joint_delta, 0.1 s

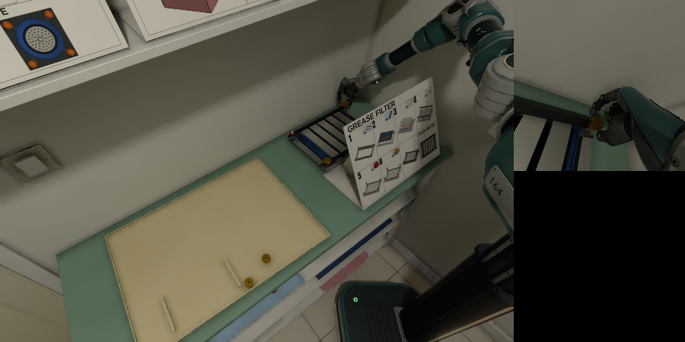R joints 80 105 -133 75 -137 18 -89, 185 -753 910, 0 -1 -100, 35 -94 1, 8, tips -1 31 124, 31 62 126, 7 44 69, -10 41 62, -22 41 56. Torso joints 845. Base. Camera 479 275 1649, 8 -65 -76, -100 -5 -7

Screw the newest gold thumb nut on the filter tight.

R500500500500500500500492t509512499i494488497m500500499r500500500l500500499 B500500500
